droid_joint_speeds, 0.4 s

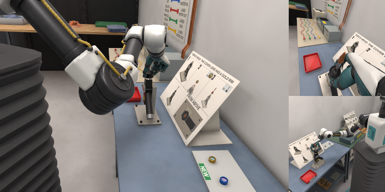R joints 1 43 112 41 -65 39, 475 -357 208, 10 36 -93, 96 -27 0, 43, tips 15 18 125, 23 76 126, 6 75 125, -10 40 64, -22 39 56. Torso joints 424. Base. Camera -329 -638 507, 84 31 -43, 37 -93 6

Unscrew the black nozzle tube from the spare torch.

[0.21, -1.00, 0.03, -1.82, -0.76, 1.09, 0.55, 0.000, 0.000, 0.000, 0.000, 0.000, 0.000, 0.000, 0.000, 0.000, 0.000, 0.001, 0.002, -0.001, 0.000, 0.004, 0.000, 0.000, 0.000, 0.000]
